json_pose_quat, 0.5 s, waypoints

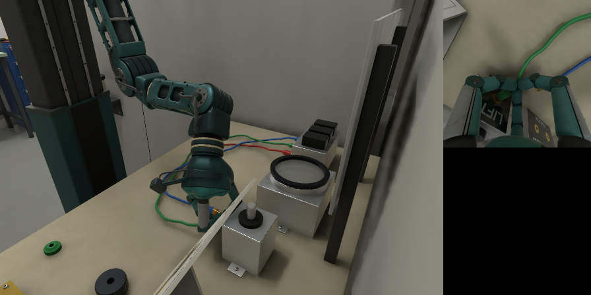R 489 -219 29, 8 -2 -100, -20 98 -3, 4, tips 0 -9 136, 10 6 136, -8 5 136. Base. Camera 670 -585 429, -35 80 -48, 92 40 -1
{"arm": {"position": [0.489, -0.219, 0.029], "rotation": [0.038, -0.100, 0.994, -0.013], "gripper": 0.004, "thumb": [0.000, -0.009, 0.136], "index": [0.010, 0.006, 0.136], "middle": [-0.008, 0.005, 0.136]}, "base": [0.000, 0.000, 0.000]}

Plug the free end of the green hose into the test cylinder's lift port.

{"arm": {"position": [0.481, -0.218, 0.032], "rotation": [0.046, -0.102, 0.994, -0.015], "gripper": 0.001, "thumb": [0.000, 0.005, 0.124], "index": [-0.009, -0.006, 0.118], "middle": [0.010, -0.006, 0.119]}, "base": [0.001, 0.000, 0.001]}
